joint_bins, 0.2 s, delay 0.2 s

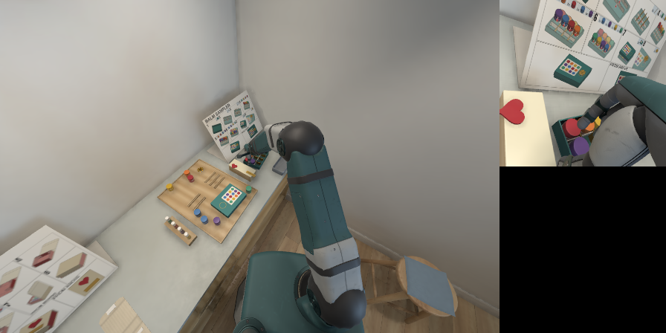R joints -26 47 93 3 7, 634 296 105, -2 6 -100, 94 35 0, 24, tips 15 19 125, 15 74 126, 6 43 74. Torso joints 689. Base. Head 9 51. Camera 15 185 815, 62 10 -78, 16 -99 0

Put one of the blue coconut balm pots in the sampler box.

115 118 148 118 121 65 128 128 128 128 128 128 128 128 128 128 128 128 128 128 128
